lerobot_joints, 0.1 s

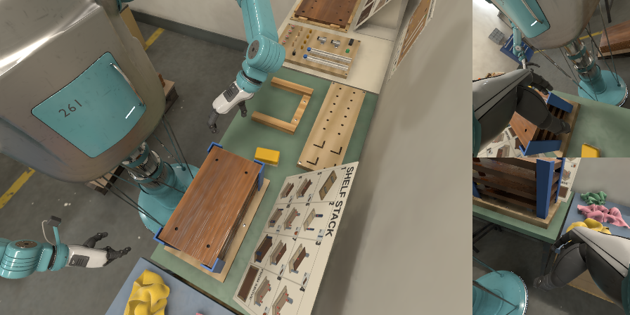R joints -37 48 -8 116 55 -31 15, 217 -251 54, -20 46 -87, 98 13 -15, 49, tips 15 4 124, 15 92 126, 6 43 72. L joints 58 62 -70 112 107 -73 -74, 323 220 230, 0 0 -100, 44 90 0, 79, tips 16 0 125, 21 -94 126, 4 -94 125. Torso joints 441. Base. Camera 615 -79 808, -31 33 -89, 80 59 -6
{"right_j1.pos": -37.1, "right_j2.pos": 48.5, "right_j3.pos": -7.6, "right_j4.pos": 116.4, "right_j5.pos": 55.4, "right_j6.pos": -31.3, "right_j7.pos": 14.9, "right_grip.pos": 51, "right_thumb_x.pos": 15.3, "right_thumb_y.pos": 3.8, "right_thumb_z.pos": 124.4, "right_index_x.pos": 15.1, "right_index_y.pos": 91.8, "right_index_z.pos": 125.8, "right_middle_x.pos": 6.4, "right_middle_y.pos": 43.5, "right_middle_z.pos": 71.9, "left_j1.pos": 57.7, "left_j2.pos": 62.2, "left_j3.pos": -69.9, "left_j4.pos": 112.4, "left_j5.pos": 106.7, "left_j6.pos": -73.3, "left_j7.pos": -74.5, "left_grip.pos": 83, "left_thumb_x.pos": 15.5, "left_thumb_y.pos": 0.5, "left_thumb_z.pos": 124.7, "left_index_x.pos": 21.1, "left_index_y.pos": -93.8, "left_index_z.pos": 125.6, "left_middle_x.pos": 3.9, "left_middle_y.pos": -94.0, "left_middle_z.pos": 125.3, "t1.pos": 441.3, "forward.pos": 0.0, "left.pos": 0.0, "turn_left.pos": 0.0}

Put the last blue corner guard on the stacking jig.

{"right_j1.pos": -37.1, "right_j2.pos": 48.5, "right_j3.pos": -7.6, "right_j4.pos": 116.4, "right_j5.pos": 55.4, "right_j6.pos": -31.3, "right_j7.pos": 14.9, "right_grip.pos": 51, "right_thumb_x.pos": 15.4, "right_thumb_y.pos": 3.5, "right_thumb_z.pos": 124.4, "right_index_x.pos": 15.1, "right_index_y.pos": 91.7, "right_index_z.pos": 125.8, "right_middle_x.pos": 6.4, "right_middle_y.pos": 43.5, "right_middle_z.pos": 71.8, "left_j1.pos": 55.3, "left_j2.pos": 67.1, "left_j3.pos": -68.8, "left_j4.pos": 114.3, "left_j5.pos": 106.2, "left_j6.pos": -67.2, "left_j7.pos": -69.9, "left_grip.pos": 83, "left_thumb_x.pos": 15.6, "left_thumb_y.pos": 0.3, "left_thumb_z.pos": 124.8, "left_index_x.pos": 21.1, "left_index_y.pos": -94.0, "left_index_z.pos": 125.6, "left_middle_x.pos": 3.9, "left_middle_y.pos": -94.2, "left_middle_z.pos": 125.3, "t1.pos": 441.3, "forward.pos": 0.0, "left.pos": 0.0, "turn_left.pos": 0.0}
